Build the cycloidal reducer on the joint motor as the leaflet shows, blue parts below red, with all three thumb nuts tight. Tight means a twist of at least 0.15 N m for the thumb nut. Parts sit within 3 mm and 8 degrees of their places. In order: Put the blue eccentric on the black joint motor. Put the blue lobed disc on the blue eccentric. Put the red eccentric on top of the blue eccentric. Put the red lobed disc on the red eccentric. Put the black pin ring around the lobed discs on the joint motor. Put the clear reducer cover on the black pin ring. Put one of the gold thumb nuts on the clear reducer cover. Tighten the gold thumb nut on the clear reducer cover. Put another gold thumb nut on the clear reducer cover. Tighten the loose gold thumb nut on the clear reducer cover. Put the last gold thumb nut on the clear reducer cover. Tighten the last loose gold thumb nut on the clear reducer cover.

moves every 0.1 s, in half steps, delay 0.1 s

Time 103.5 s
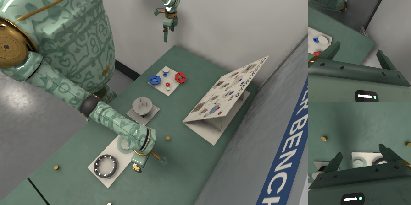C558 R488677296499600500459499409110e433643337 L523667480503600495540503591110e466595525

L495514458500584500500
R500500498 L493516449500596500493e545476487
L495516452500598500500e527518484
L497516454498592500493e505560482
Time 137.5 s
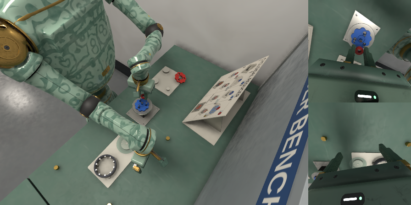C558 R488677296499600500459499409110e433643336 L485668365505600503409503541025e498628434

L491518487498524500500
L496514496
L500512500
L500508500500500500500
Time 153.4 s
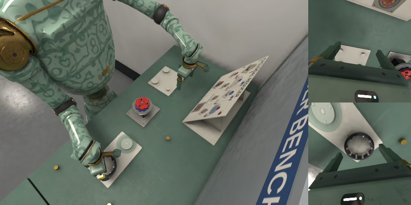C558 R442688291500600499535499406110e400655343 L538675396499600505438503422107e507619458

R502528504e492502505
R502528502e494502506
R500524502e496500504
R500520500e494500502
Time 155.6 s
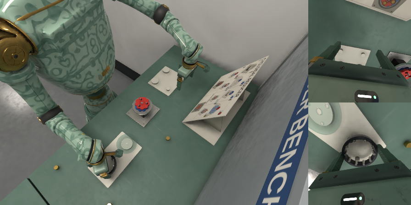C558 R442692293500600499535499406098e388655334 L538675396499600505438503421107e507619458

R539460577500506500500e501496484
R546460589502506500500e513498483
R552460595502506500500e524496471
R556460598502508498500e530488440
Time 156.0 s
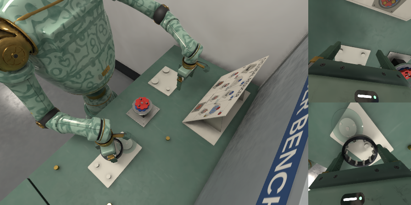C558 R451684309499600499531499405098e387654330 L538675396499600505438503421107e507619458

R556460600502508498500e542476412
R550462597502506500500e560470412
R548462597502506500500e580468433
R550462595502508500500e595468458
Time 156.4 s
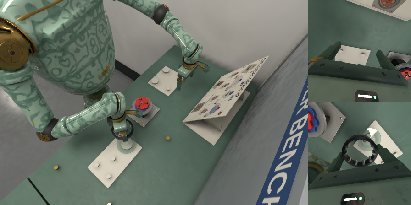C558 R462676330500600498526498404098e396650315 L538675395499600505438503422107e507619458

R552468595502508500500e599472486
R554476596502508498500e593480518
R552484595502506498500e582488541
R550490591502506498500e570494559
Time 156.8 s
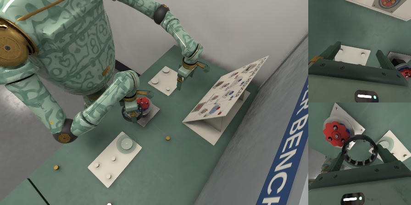C558 R473671349499600499521499402098e416644311 L539675396499600505438503422107e507619458

R543500575502506498500
R531512552
R516518529500502498500
R507516512
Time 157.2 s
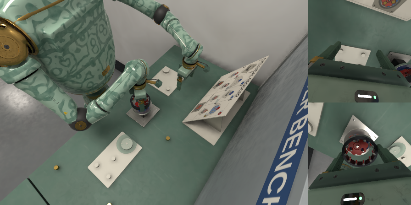C558 R481673363499600499517499402098e426644323 L539675396499600505438503422107e507619458

R504510504
R500508502
R500504500
R500502500
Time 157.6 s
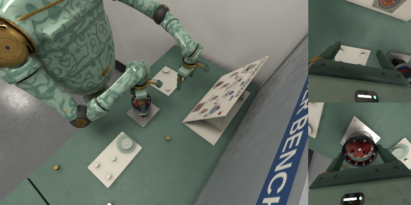C558 R481675364500600499517499401098e424646327 L539675396499600505438503422107e507619458

hold
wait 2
R500500500
R500506500
R500508500
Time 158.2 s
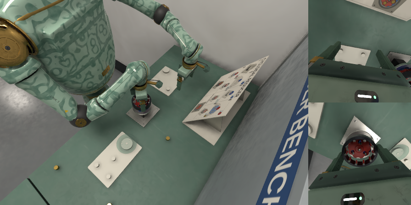C558 R481676364500600499517499401098e424647328 L539675396499600505438503422107e507619458

R500506498
R500504498
R498506500
R498508502
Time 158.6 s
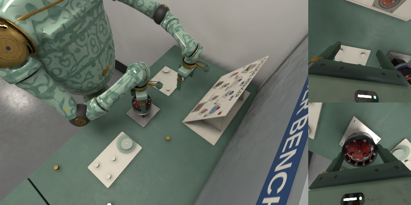C558 R481678364500600499517499401098e423647329 L539675396499600505438503422107e507619458

R498508502
R498508502
R500508500
R500506498
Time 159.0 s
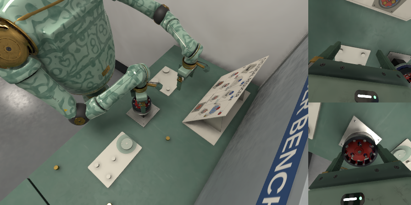C558 R481680364500600499517499401098e421648331 L539675396499600505438503422107e507619458

R498506498
R498506500
R498510500
R498510500
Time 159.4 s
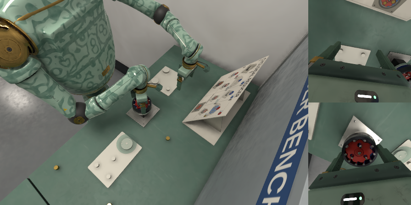C558 R481681364500600499517499402098e420649332 L539675396499600505438503421107e507619458

R500510500
R500508500
R500498500500500500500
hold
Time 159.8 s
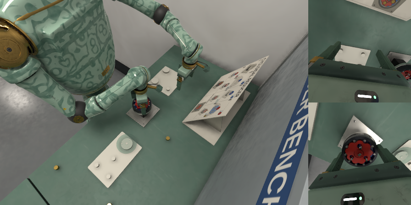C558 R481683364500600499517499401098e419650334 L538675396499600505438503422107e507619458

hold
hold
hold
hold
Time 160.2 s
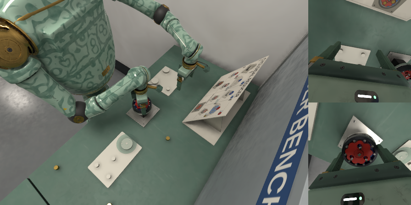C558 R481683364500600499517500401098e419650334 L538675396499600505438503422107e507619458

R500500500500500500514
hold
hold
hold
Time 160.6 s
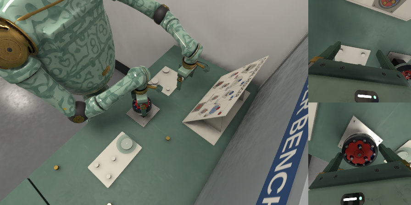C558 R481683364500600499517500401110e419650334 L539675396499600505438503421107e507619458

R498496500
R498480500
R500460498
R497448492500494500500
R491446481500486502500
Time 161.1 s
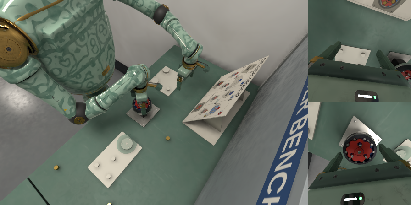C558 R481679364500600499517499401110e422648331 L538675396499600505438503421107e507619458

R483466459500468502500
R474492436500448502500
R467512420500438502500e454494433
R465520416500434500500e444496436
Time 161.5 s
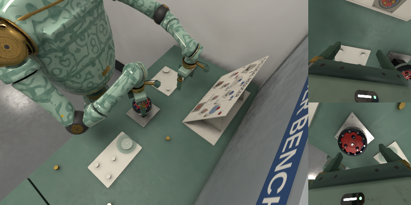C558 R478672355500600499539499408110e423644317 L539675396499600505438503422107e507619458

R467528414500434500500e437498446
R469532418500434500500e434500460
R469534420500434500500e433504478
R467534420500434500500e432510492
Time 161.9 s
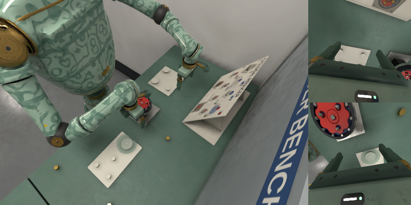C558 R470678335500600500581499441110e406644305 L539675396499600505438503422107e507619458

R467534424498438500500e438512502
R469534428498442500500e445512509
R476536442498456500500e457512517
R484538461498472500500e470512524
